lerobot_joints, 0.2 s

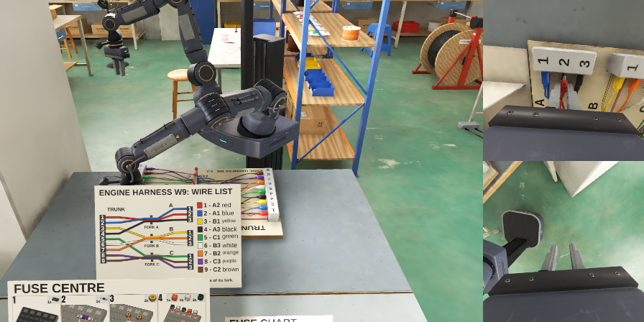R joints 16 2 -26 94 -15 71 -54, 304 -505 331, 0 0 -100, 26 -97 0, 23. L joints 4 78 22 45 -46 67 -22, 656 131 52, 0 0 -100, -71 -71 0, 12. Torso joints 586. Base. Camera 1110 1080 878, -61 -60 -52, -70 71 0
{"right_j1.pos": 16.2, "right_j2.pos": 1.6, "right_j3.pos": -25.6, "right_j4.pos": 94.1, "right_j5.pos": -14.5, "right_j6.pos": 71.3, "right_j7.pos": -54.0, "right_grip.pos": 21, "left_j1.pos": 3.8, "left_j2.pos": 77.9, "left_j3.pos": 22.5, "left_j4.pos": 44.7, "left_j5.pos": -46.3, "left_j6.pos": 67.4, "left_j7.pos": -21.8, "left_grip.pos": 10, "t1.pos": 586.5, "forward.pos": 0.0, "left.pos": 0.0, "turn_left.pos": 0.0}

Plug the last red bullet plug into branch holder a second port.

{"right_j1.pos": 16.2, "right_j2.pos": 1.6, "right_j3.pos": -25.6, "right_j4.pos": 94.0, "right_j5.pos": -14.5, "right_j6.pos": 71.3, "right_j7.pos": -54.0, "right_grip.pos": 21, "left_j1.pos": 3.0, "left_j2.pos": 79.6, "left_j3.pos": 22.5, "left_j4.pos": 41.2, "left_j5.pos": -46.0, "left_j6.pos": 68.8, "left_j7.pos": -22.4, "left_grip.pos": 0, "t1.pos": 586.5, "forward.pos": -0.1, "left.pos": 0.0, "turn_left.pos": 0.0}
